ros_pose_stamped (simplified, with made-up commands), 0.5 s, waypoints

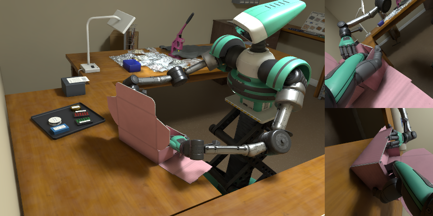R 647 -85 851, 45 21 -87, -34 94 5, 25, tips 17 31 122, 21 72 125, 4 70 124, -13 70 122, -28 72 109. L 530 120 817, -7 -36 -93, 7 93 -37, 0, tips 60 -96 70, 22 -97 125, 10 -96 123, -13 -97 122, -29 -91 109. Base. Camera 1093 914 1525, -45 -77 -46, -88 47 8
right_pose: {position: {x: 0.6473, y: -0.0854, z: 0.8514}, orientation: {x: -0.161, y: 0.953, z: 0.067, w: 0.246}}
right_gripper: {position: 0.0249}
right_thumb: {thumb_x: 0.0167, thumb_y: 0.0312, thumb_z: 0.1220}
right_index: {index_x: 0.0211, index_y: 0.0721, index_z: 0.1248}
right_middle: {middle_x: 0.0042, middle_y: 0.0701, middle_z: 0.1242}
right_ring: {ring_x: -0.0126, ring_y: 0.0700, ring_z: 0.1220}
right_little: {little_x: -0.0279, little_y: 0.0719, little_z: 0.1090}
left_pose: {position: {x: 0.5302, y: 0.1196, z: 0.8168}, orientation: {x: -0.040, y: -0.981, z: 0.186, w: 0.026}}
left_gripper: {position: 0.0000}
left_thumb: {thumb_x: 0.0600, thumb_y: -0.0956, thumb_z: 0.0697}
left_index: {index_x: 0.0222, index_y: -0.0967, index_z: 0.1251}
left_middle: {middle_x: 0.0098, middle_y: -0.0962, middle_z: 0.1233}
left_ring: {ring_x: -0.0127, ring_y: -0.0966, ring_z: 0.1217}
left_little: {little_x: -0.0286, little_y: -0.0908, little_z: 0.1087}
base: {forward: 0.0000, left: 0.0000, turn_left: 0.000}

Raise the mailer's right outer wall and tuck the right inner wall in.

right_pose: {position: {x: 0.6596, y: -0.0883, z: 0.8525}, orientation: {x: -0.154, y: 0.927, z: 0.084, w: 0.331}}
right_gripper: {position: 0.0005}
right_thumb: {thumb_x: 0.0184, thumb_y: 0.0584, thumb_z: 0.1121}
right_index: {index_x: 0.0199, index_y: 0.0489, index_z: 0.1195}
right_middle: {middle_x: 0.0041, middle_y: 0.0554, middle_z: 0.1211}
right_ring: {ring_x: -0.0126, ring_y: 0.0630, ring_z: 0.1220}
right_little: {little_x: -0.0271, little_y: 0.0649, little_z: 0.1090}
left_pose: {position: {x: 0.5302, y: 0.1219, z: 0.8019}, orientation: {x: -0.040, y: -0.984, z: 0.168, w: 0.043}}
left_gripper: {position: 0.0004}
left_thumb: {thumb_x: 0.0518, thumb_y: -0.0982, thumb_z: 0.0688}
left_index: {index_x: 0.0218, index_y: -0.0959, index_z: 0.1252}
left_middle: {middle_x: 0.0119, middle_y: -0.0862, middle_z: 0.1256}
left_ring: {ring_x: -0.0127, ring_y: -0.0967, ring_z: 0.1217}
left_little: {little_x: -0.0289, little_y: -0.0922, little_z: 0.1081}
base: {forward: 0.0000, left: -0.0001, turn_left: 0.000}
